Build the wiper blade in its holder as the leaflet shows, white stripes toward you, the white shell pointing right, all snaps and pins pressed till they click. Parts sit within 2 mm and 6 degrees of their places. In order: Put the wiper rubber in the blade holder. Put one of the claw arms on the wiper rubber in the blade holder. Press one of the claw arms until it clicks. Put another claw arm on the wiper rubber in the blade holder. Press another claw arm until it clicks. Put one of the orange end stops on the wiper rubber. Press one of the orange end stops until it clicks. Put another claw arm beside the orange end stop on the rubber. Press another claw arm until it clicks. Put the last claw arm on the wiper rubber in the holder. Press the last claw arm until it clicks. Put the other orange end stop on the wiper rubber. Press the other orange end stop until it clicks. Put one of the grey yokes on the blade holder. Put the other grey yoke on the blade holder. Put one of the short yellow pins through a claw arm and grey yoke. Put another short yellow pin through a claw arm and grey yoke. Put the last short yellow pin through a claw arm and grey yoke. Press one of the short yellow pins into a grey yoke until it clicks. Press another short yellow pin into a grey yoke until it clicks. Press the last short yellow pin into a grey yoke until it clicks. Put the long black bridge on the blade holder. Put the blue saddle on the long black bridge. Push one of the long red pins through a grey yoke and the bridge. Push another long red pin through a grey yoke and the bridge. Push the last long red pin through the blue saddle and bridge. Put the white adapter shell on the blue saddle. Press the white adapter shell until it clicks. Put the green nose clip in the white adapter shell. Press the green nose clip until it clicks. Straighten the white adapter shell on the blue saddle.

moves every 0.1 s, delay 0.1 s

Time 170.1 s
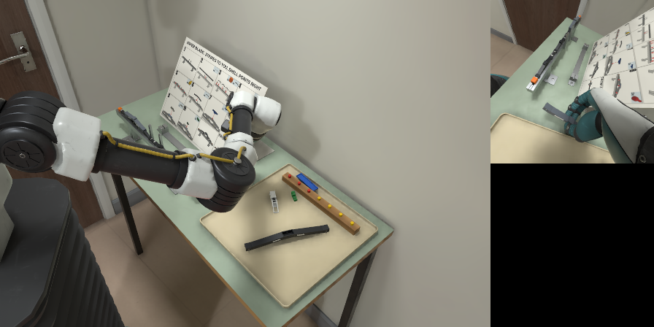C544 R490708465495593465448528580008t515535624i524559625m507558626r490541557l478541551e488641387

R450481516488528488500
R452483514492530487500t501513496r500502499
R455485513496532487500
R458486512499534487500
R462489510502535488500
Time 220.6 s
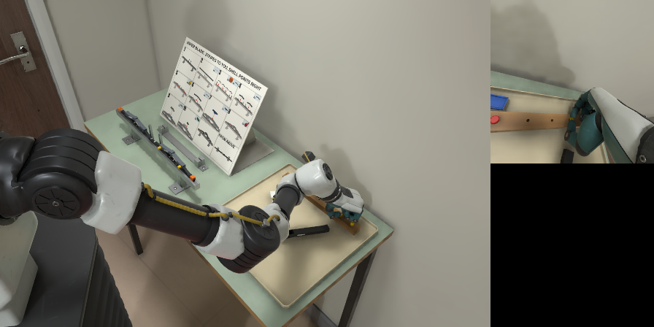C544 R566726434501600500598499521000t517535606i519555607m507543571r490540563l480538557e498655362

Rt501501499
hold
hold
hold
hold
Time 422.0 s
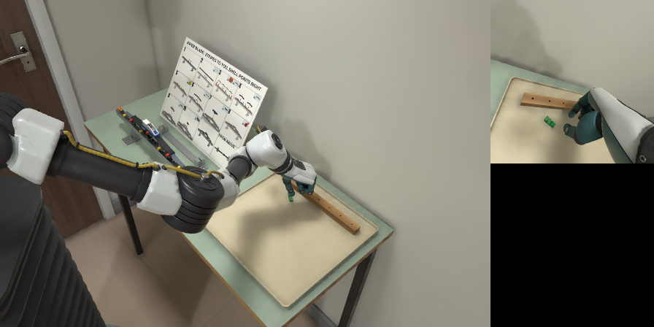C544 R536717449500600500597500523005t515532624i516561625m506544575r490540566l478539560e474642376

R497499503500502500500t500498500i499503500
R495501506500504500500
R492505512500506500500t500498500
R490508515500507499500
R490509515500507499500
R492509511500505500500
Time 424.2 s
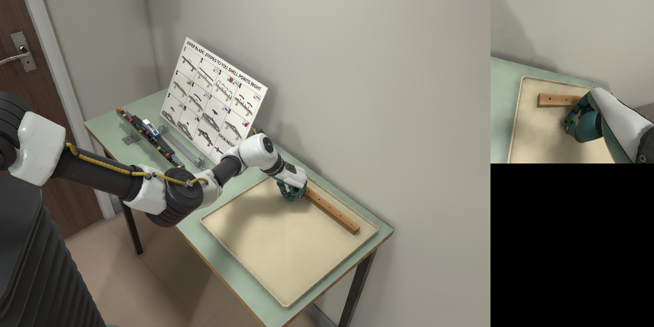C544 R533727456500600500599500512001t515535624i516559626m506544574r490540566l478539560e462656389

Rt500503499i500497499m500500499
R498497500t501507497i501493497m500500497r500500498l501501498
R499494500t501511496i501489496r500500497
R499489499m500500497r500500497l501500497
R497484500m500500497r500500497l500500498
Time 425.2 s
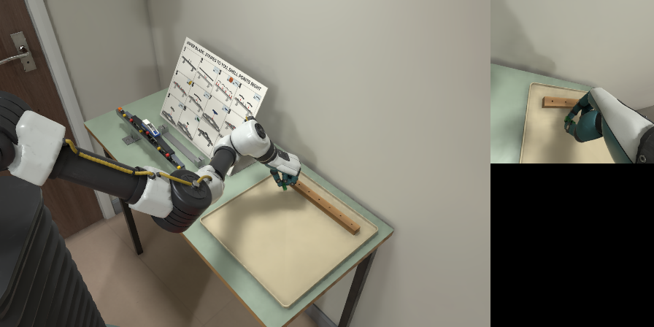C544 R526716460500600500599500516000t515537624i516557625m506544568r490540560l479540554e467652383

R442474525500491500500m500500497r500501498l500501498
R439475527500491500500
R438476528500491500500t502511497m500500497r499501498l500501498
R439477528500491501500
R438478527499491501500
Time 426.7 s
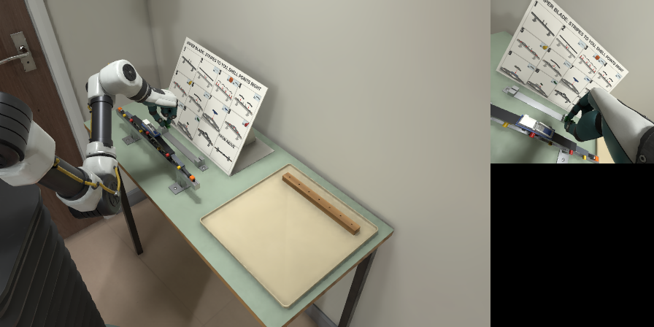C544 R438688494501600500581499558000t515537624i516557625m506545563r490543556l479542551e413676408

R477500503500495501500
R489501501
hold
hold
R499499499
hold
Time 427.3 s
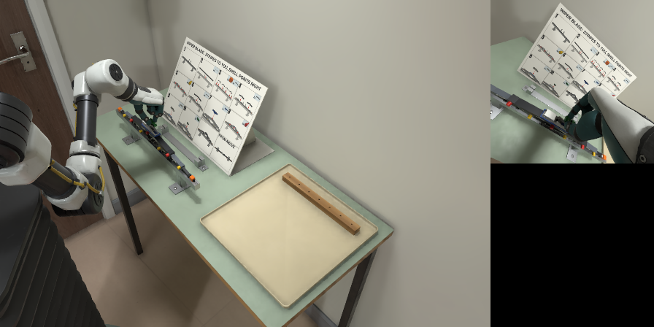C544 R430688496500600500578500563000t515537624i516557625m506545563r490543556l479542551e403676409

hold
hold
R499499498
hold
hold
hold
Rl501499501
hold
hold
Rl501499501
hold
Rl501499501
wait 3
R499501499501501499500
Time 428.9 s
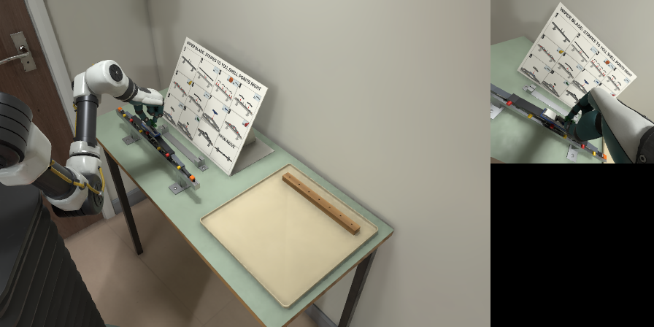C544 R430688495500600500578500563000t515537624i516557625m506545563r490543556l479540552e403676409

R499505499501502499500
R498507499500502499500
R498506499500502499500
R499503499501502499500
hold
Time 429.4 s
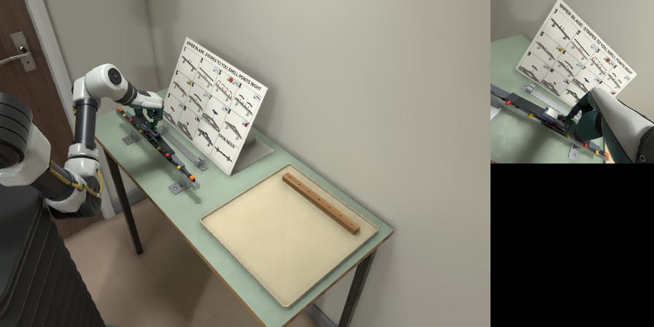C544 R430691495501600500579499561000t515537624i516557625m506545563r490543556l479540552e402676408

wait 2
R499499499
R499500499499500500500
R499502500
R499502500
hold
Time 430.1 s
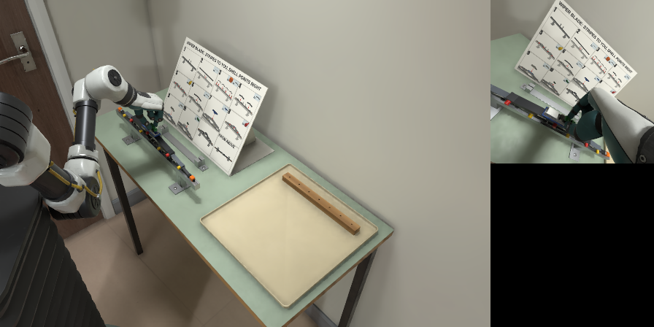C544 R430692495501600500580499560000t515537624i516557625m506545563r490543556l479540552e402677407

R499500499
hold
hold
R499499499
hold
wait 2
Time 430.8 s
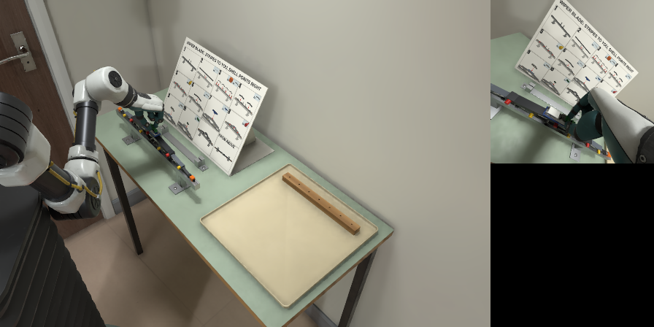C544 R430693495501600500580499560000t515537624i516557625m506545563r490543556l479540552e402677407

Rt501505498i501495498l500500501
Rt499500500i500499500l500500501
Rt500498500i500502500l501500500
Rt500496500i499504500l501500500
hold
Rt500497500r500500501
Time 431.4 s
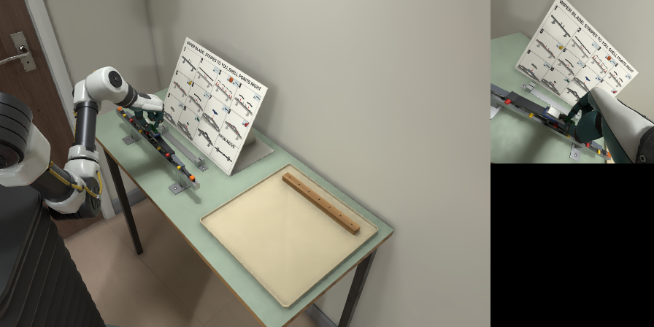C544 R430693495501600500580499560004t515534624i516561625m506545563r490543556l479540552e402677407

Rt500498500m500501503r500499502l500499502
Rm500499507r500498506l500499505
Rt500499500m500497506r500499504
Rm500499506r500497504l500500502
R499495499i500501500m500501503r500498503l500500502
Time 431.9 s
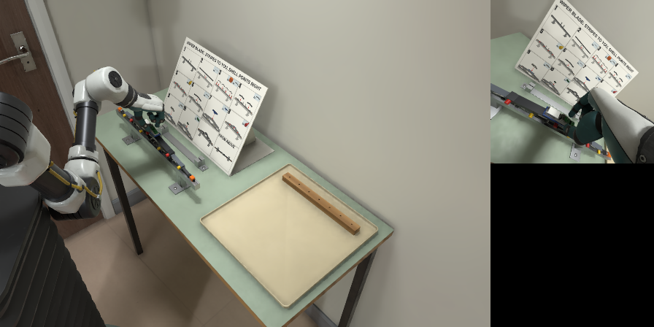C544 R430693495501600500580499560006t515531624i516562625m507543569r490541561l479538557e402677407

R499491499m500500502r500499503
R502490500m500500502
R507492502r500500502l500501501
R510495503m500500502r500501502
R509498502
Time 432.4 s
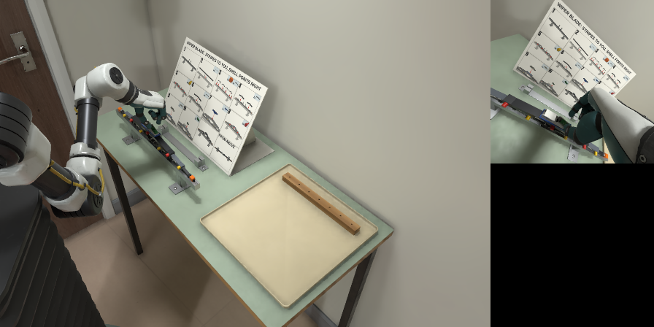C544 R431691496501600500580499560007t515531624i516563625m507544573r490539565l478539559e403676408

R506500501
hold
hold
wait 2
R499500498
R500502498499500500500
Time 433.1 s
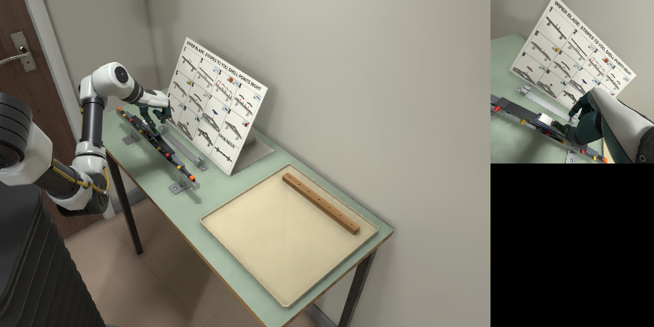C544 R434691497501600500580499560007t515531624i516563625m507544574r490540566l478539559e406676409

R500504498
R500505499
R500506499
R500507499
R500508499
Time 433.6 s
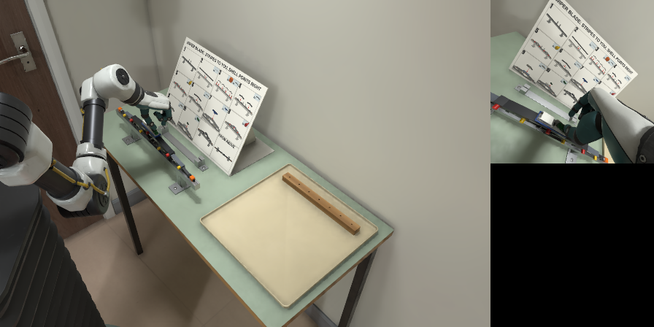C544 R434692496501600499580499560007t514531624i516563625m507544574r490540566l478539559e407676408

R499508499t503499501
hold
Rt505497501
hold
Rt506496501
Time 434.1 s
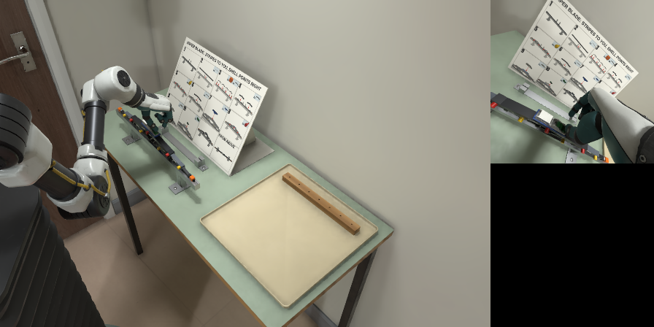C544 R435694496501600499580499560005t512533624i516563625m507544574r490540566l478539559e407676408

R497505501t507496502
hold
Rt508496502
Rt509495502
hold
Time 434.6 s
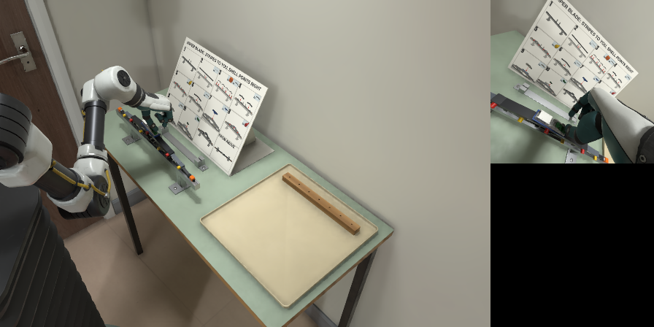C544 R435693496501600499580499560006t512533624i516563625m507544574r490540566l478539559e407676408

Rt509495501
hold
Rt510496501
hold
hold
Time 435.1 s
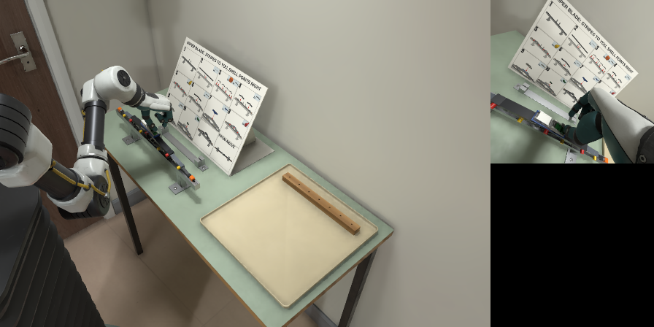C544 R435693496501600499580499560008t514530624i516563625m507544574r490540566l478539559e407676408

hold
Rt510497501
hold
hold
hold
hold
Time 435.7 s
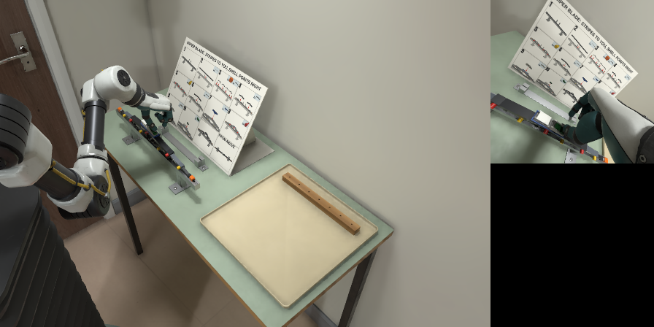C544 R435693496501600499580499560008t515531624i516563625m507544574r490540566l478539559e407676408

hold
Rt508497501
hold
hold
Rt507496501
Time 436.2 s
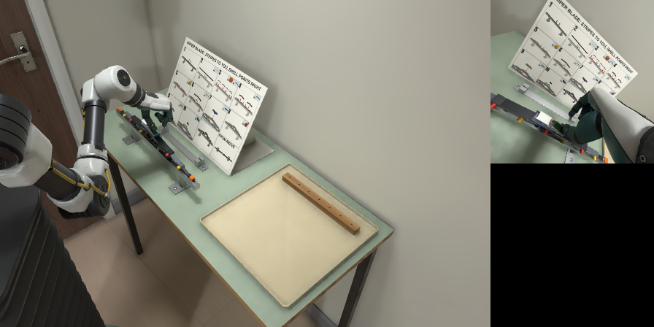C544 R435693496501600500580499560007t516531624i516563625m507544574r490540566l478539559e407676408

hold
hold
hold
Rt506495501
hold
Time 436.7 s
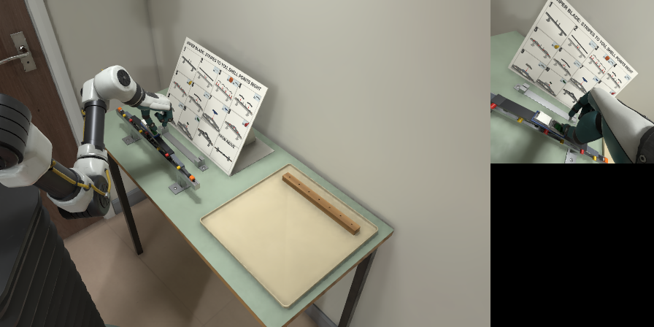C544 R435693496501600500580499560007t516531624i516563625m507544574r490540566l478539559e407676408

hold
hold
Rt505496501
hold
hold
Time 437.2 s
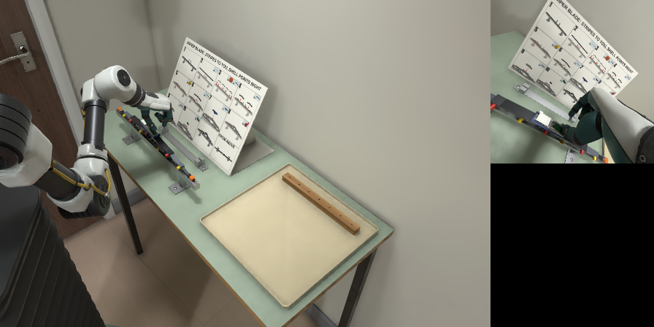C544 R435693496501600500580499560009t516530624i516563625m507544574r490540566l478539559e407676408

hold
Rt505497501
Rt505498501
hold
hold
Rt506499501
hold
hold
Rt506499501
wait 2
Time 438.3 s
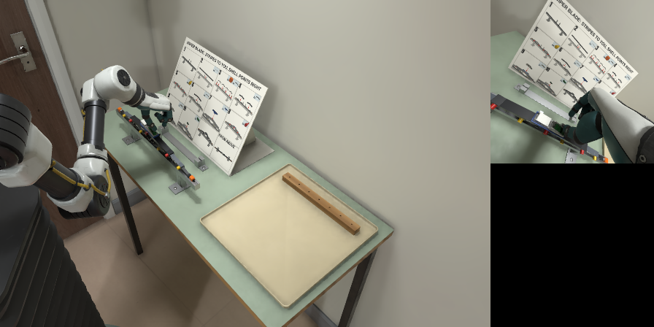C544 R435693496501600500580500560008t515530625i516563625m507544574r490540566l478539559e407676408

hold
Rt506498500
hold
hold
Rt505497501
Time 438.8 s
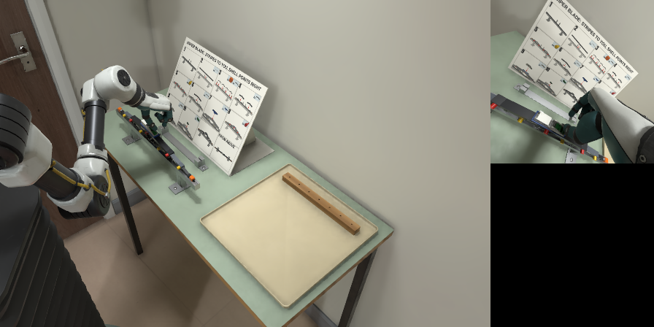C544 R435693496501600500580499560006t515532624i516563625m507544574r490540566l478539559e407676408

hold
Rt505496501
Rt505495501
hold
Rt505494502
hold
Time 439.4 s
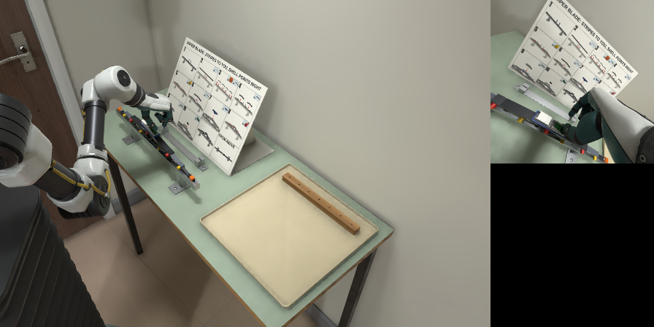C544 R435693496501600500580499560006t515532623i516563625m507544574r490540566l478539559e407676408

hold
Rt506495502
hold
Rt506496501
hold
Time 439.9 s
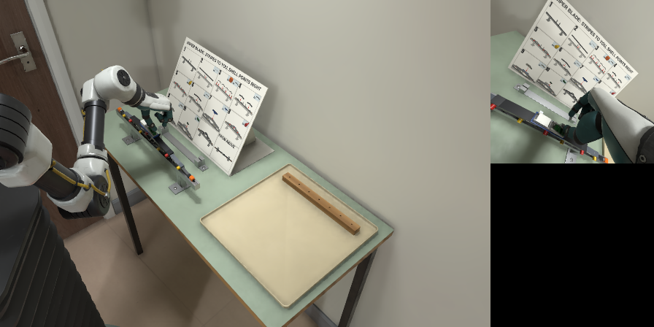C544 R435693496501600499580499560009t514530625i516563625m507544574r490540566l478539559e407676408

hold
Rt507498500
hold
Rt507500501
hold
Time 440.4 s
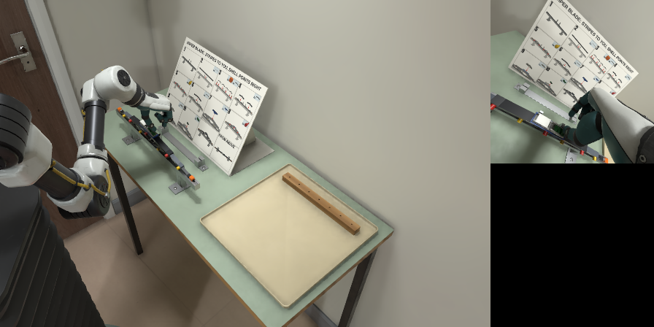C544 R435693496501600499580500560010t514528624i516563625m507544574r490540566l478539559e407676408

hold
Rt508500500
Rt508500500
Rt508500500
hold
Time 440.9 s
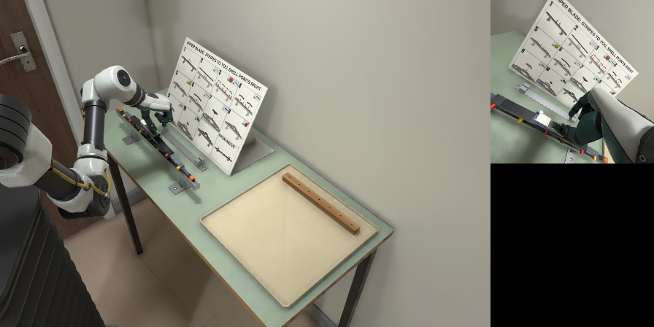C544 R435693496501600499580500560008t515531624i516563625m507544574r490540566l478539559e407676408

Rt507499501
hold
hold
hold
Rt506495501
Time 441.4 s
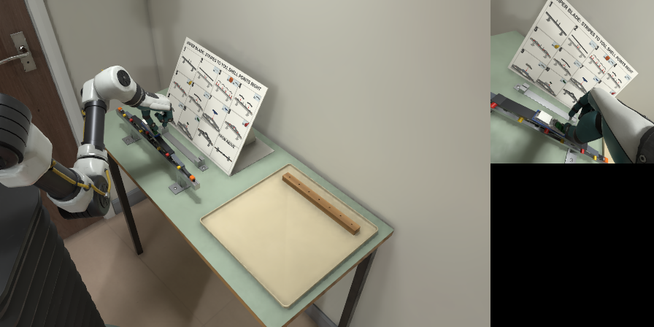C544 R435693496501600500580499560004t515534624i516563625m507544574r490540566l478539559e407676408

Rt506494501
Rt506493502
R497506501500500500500t506493502
Rt505492502
R497507501
Rt506493502
Rt506494502
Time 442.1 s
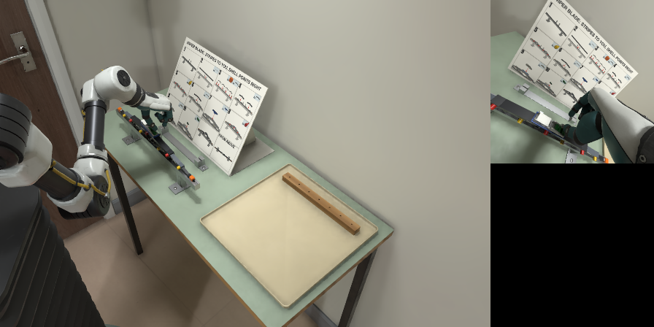C544 R435693496501600500580499560008t515531624i516563625m507544574r490540566l478539559e407676408

hold
Rt506497501
hold
Rt506500500
Rt507502500
